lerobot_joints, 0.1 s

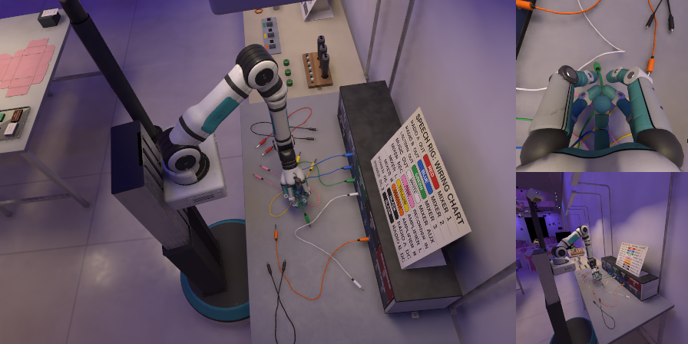R joints -13 52 125 103 -43 140, 419 -89 940, 2 -67 -74, -62 57 -54, 19, tips 0 -25 147, 23 -8 147, 6 4 141, 12 -17 93, -6 -4 141. Torso joints 876. Base. Camera 263 -729 2225, 2 54 -84, 96 -23 -13
{"j1.pos": -12.6, "j2.pos": 52.1, "j3.pos": 125.2, "j4.pos": 103.3, "j5.pos": -42.7, "j6.pos": 139.8, "grip.pos": 12, "thumb_x.pos": 0.0, "thumb_y.pos": -24.7, "thumb_z.pos": 146.6, "index_x.pos": 23.5, "index_y.pos": -7.7, "index_z.pos": 147.1, "middle_x.pos": 5.6, "middle_y.pos": 3.7, "middle_z.pos": 141.1, "ring_x.pos": 12.4, "ring_y.pos": -17.2, "ring_z.pos": 92.9, "little_x.pos": -5.9, "little_y.pos": -4.2, "little_z.pos": 141.0, "t1.pos": 876.2, "forward.pos": 0.0, "left.pos": 0.0, "turn_left.pos": 0.0}

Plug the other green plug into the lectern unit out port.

{"j1.pos": -16.5, "j2.pos": 56.2, "j3.pos": 122.2, "j4.pos": 105.8, "j5.pos": -42.5, "j6.pos": 141.4, "grip.pos": 11, "thumb_x.pos": 0.0, "thumb_y.pos": -24.8, "thumb_z.pos": 146.6, "index_x.pos": 23.4, "index_y.pos": -7.6, "index_z.pos": 147.1, "middle_x.pos": -2.5, "middle_y.pos": -3.5, "middle_z.pos": 134.1, "ring_x.pos": 11.9, "ring_y.pos": -16.7, "ring_z.pos": 93.0, "little_x.pos": 3.2, "little_y.pos": 1.2, "little_z.pos": 134.5, "t1.pos": 876.2, "forward.pos": 0.0, "left.pos": 0.0, "turn_left.pos": 0.0}
